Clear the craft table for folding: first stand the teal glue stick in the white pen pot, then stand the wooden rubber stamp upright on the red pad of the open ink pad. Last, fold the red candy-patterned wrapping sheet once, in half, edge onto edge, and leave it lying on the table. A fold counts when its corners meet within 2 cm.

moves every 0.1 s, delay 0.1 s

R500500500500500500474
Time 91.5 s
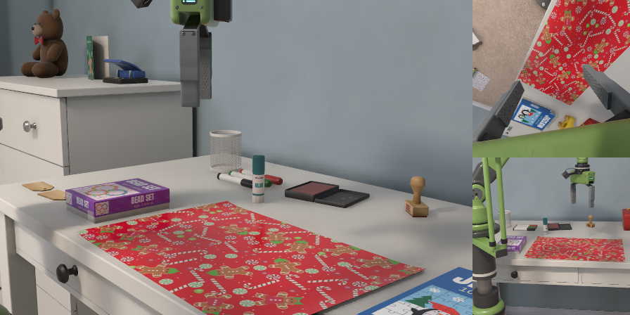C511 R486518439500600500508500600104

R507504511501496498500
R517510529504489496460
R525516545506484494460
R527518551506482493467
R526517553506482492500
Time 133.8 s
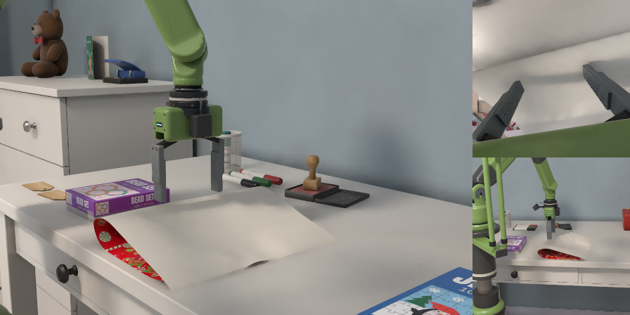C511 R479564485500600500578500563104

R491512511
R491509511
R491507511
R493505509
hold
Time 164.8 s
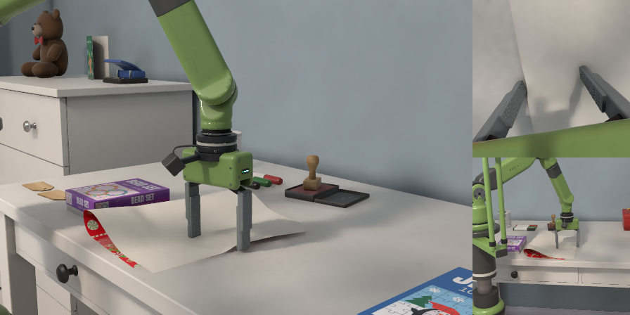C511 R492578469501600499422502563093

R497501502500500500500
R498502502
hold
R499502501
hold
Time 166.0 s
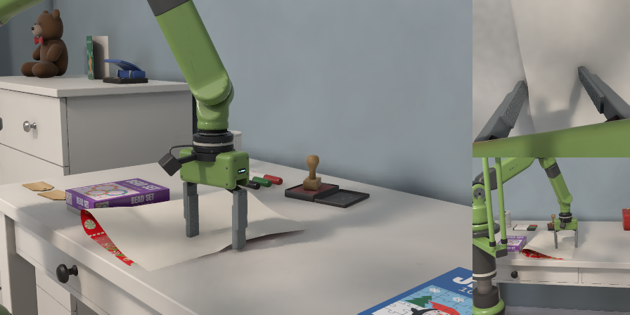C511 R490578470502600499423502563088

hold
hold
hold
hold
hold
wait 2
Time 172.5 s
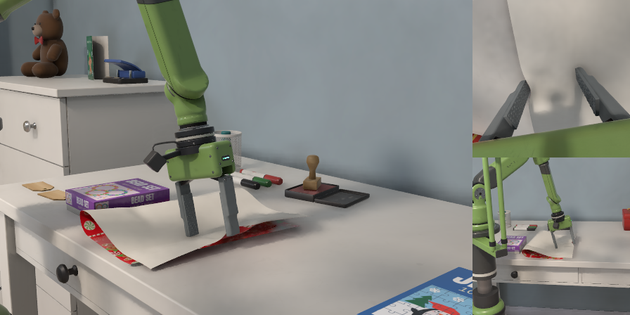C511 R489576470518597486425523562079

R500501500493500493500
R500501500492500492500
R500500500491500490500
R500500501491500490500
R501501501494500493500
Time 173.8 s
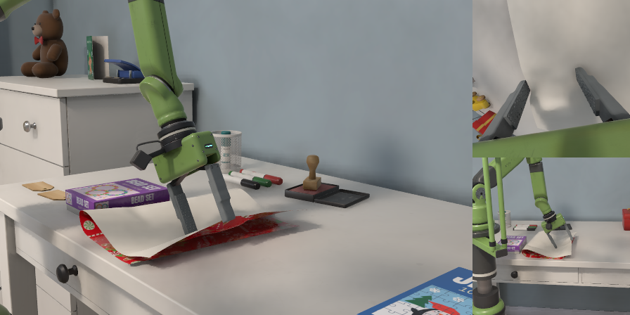C511 R489573471534590472430544557079

R499503501495500494490
R498504502494500493500
R498505502494500493490
R499503502495500493492
R499503502496500494500
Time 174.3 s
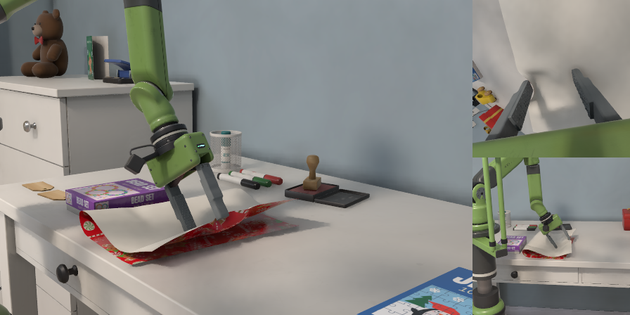C511 R488573472541585466434553553065

R499502501
hold
hold
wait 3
R500505500503500504500
R501507499506500508500
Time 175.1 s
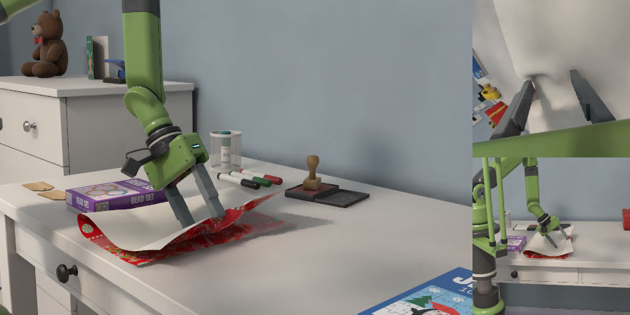C511 R488573472545582464437557552061

R501508498508500510500
R500508499508500510500
R500507500505500507500
hold
hold
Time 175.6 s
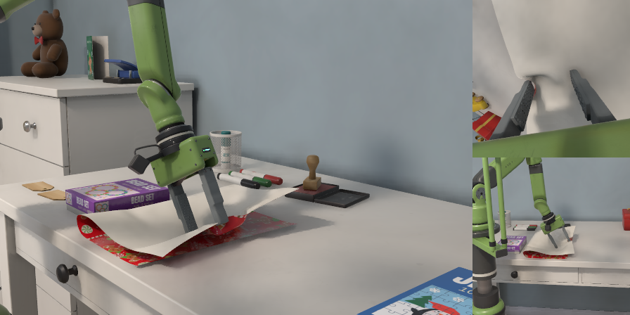C511 R488575472534590473430543557061

hold
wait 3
R499505499502500504500
R499507499505500507500
R499508498506500509500
R500507499506500508500
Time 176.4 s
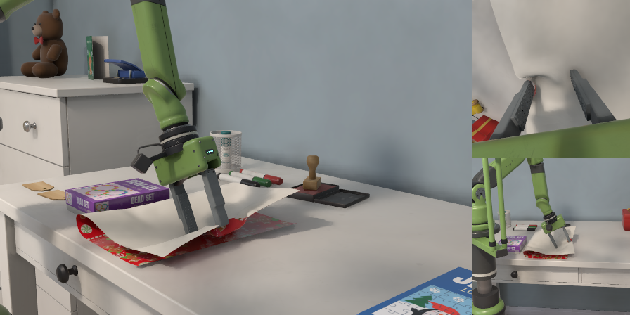C511 R488575472529593476428538559061

R501506500504500505500
hold
hold
hold
hold
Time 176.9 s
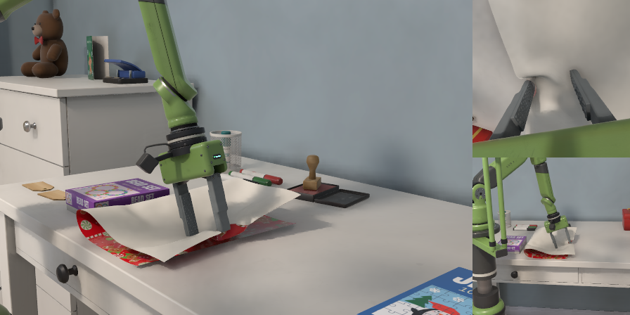C511 R488576472522596482426529561061

hold
R502502499499500499520
R503500498499500498529
R504500497499500499500
R505500496500500501533
R504503496501500503500
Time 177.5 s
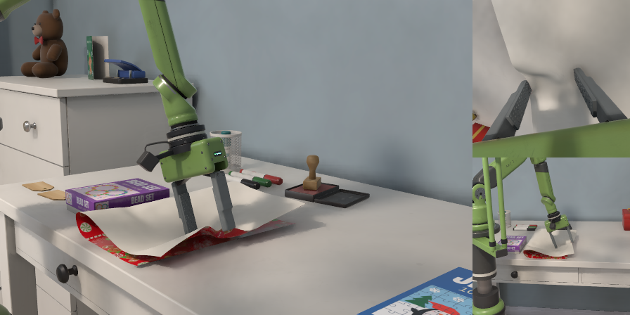C511 R489575471524595481426530561079

R504505496502500504500
R504508496502500505500
R506507495502500504500
hold
hold
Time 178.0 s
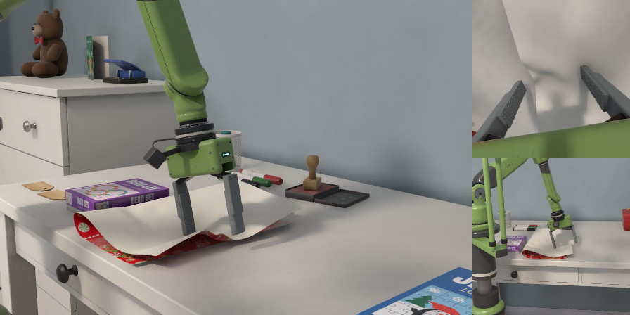C511 R490574470517598487425522562097

hold
hold
R505504497498499499500
hold
R505501496498500500500
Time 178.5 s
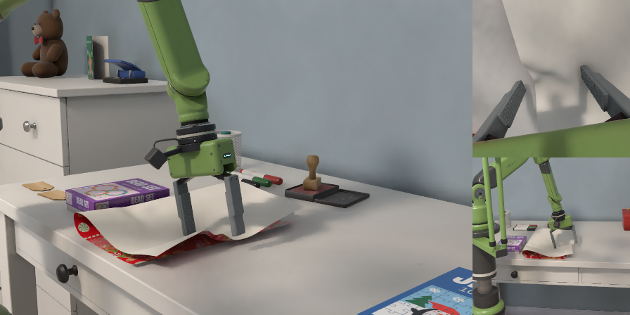C511 R490575470516598488424521562097

R504495497499500501500
R504490495502500504500
R506486495505500507500
R506486494509500510500
R507488494511500513500
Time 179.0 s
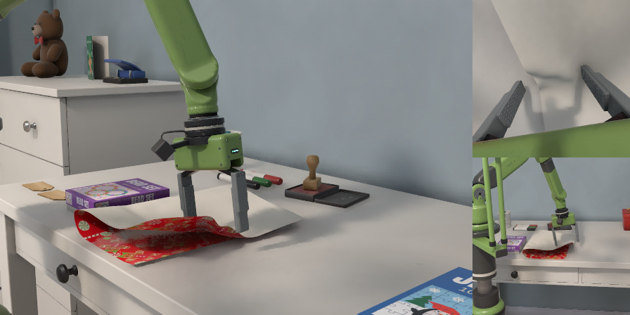C511 R491571468509599491423513563098

R506491495511500512500
R504494498507500508500
hold
hold
hold
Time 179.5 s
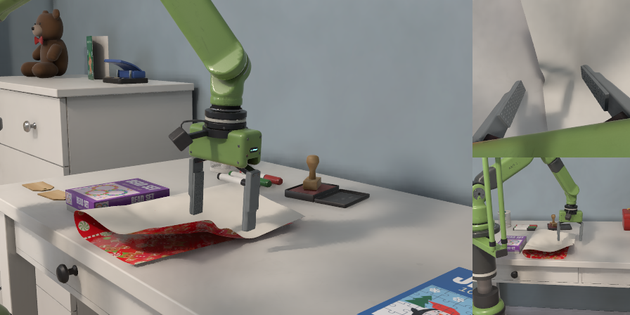C511 R493568467496600503423495563098

hold
hold
hold
hold
hold
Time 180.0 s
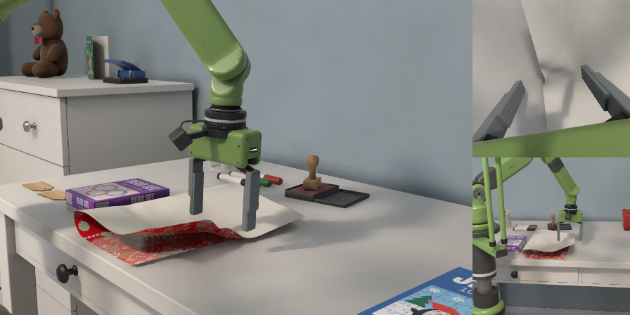C511 R493568467496600503423495563098

R499490498500505499460
R496480496499511499460
R487479494499516498460
R478490494498518499460
R477505495498517499460
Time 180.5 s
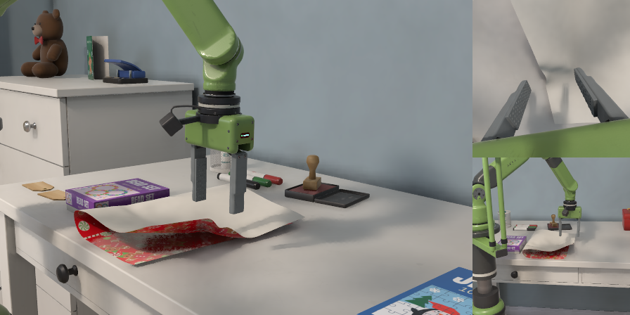C511 R490562465498600502433497574068

R484518497499514499461
R491526498499509499500
R496529497
R499529497
R500527496
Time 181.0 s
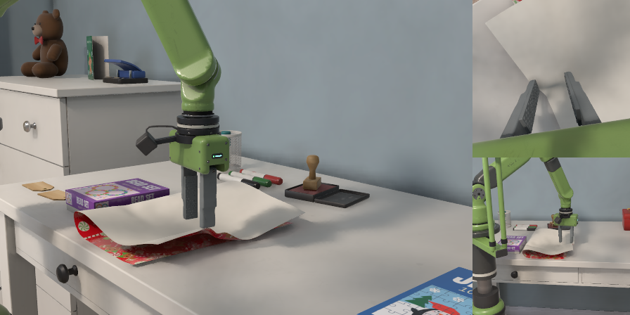C511 R484571464500600500446500584037

R501523496
R501518497
R501513498
R500508499
R500504500
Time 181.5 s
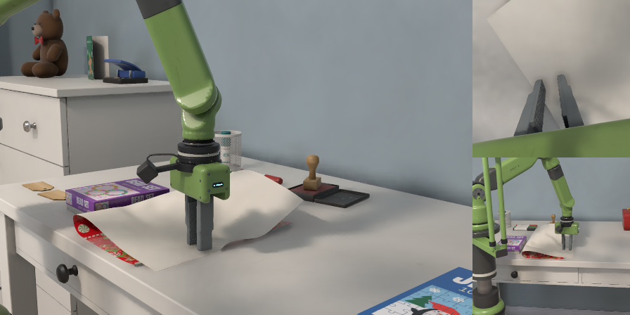C511 R485581462500600500446499584022

hold
hold
hold
hold
hold
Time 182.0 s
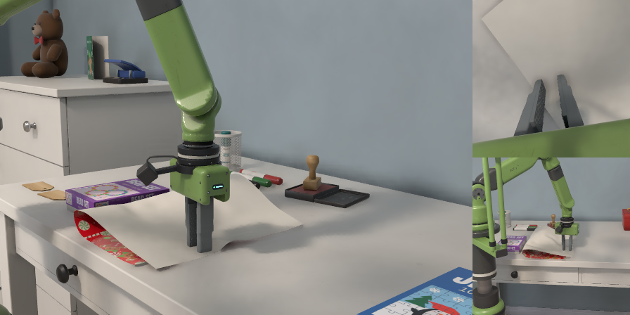C511 R485581462500600500446500584022

hold
hold
hold
hold
hold
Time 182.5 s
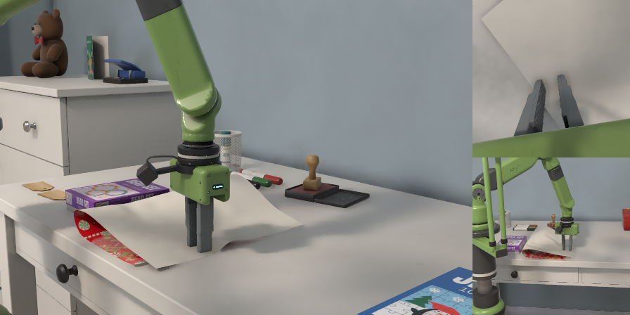C511 R485581462500600500446500584022

hold
hold
hold
hold
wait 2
R500494500
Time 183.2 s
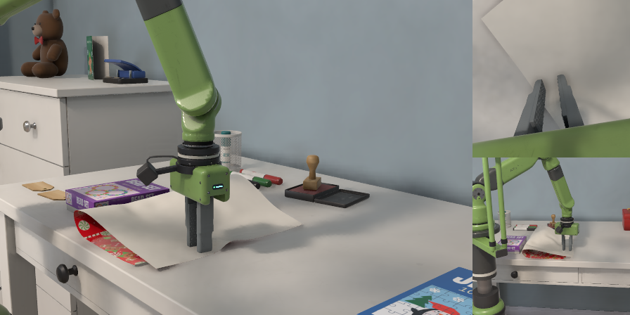C511 R485581462500600500446500584022

R500486500
R500475500
R500469500
R500463500
R500462500
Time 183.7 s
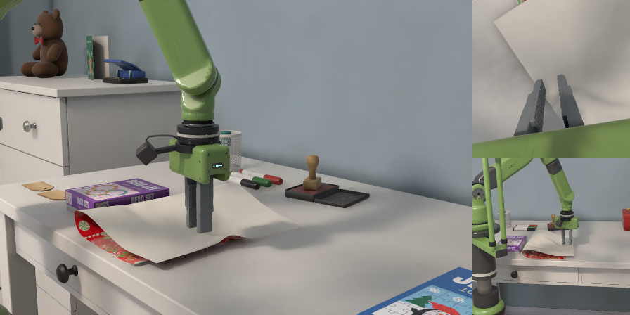C511 R485572462500600500446500584022

R500473500
hold
hold
hold
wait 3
R514512511500496500500
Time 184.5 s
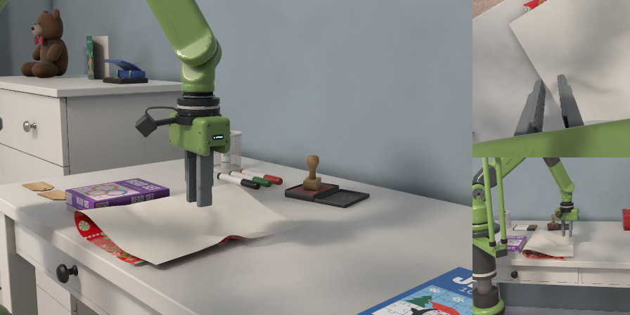C511 R485563462500600500446500584022

R526523521500493500500
R529532524500491500500
R522531518500493500500
R513529510
R506525505
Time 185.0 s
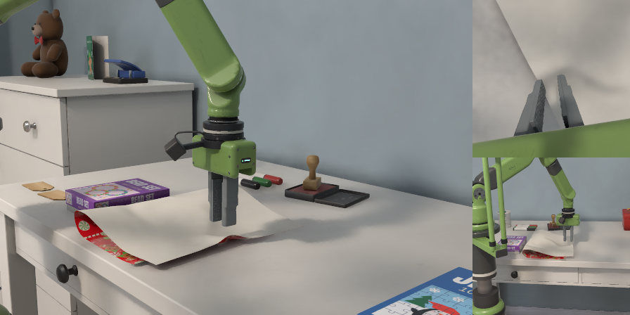C511 R494574470499600500438499578022

R502519501
R501514499
R505508494
R510504487
R515503480
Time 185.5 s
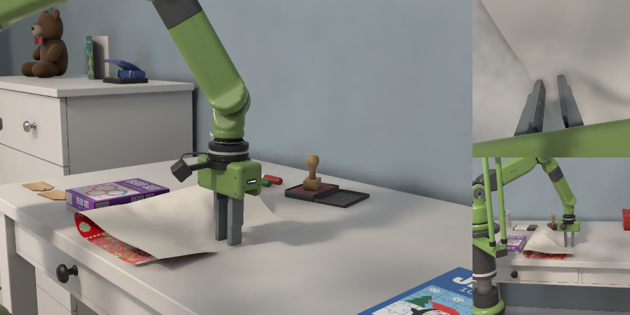C511 R496581470500600500437500578022

R518503477
R517503478
R513501483
R507493489
R502482496499500500528
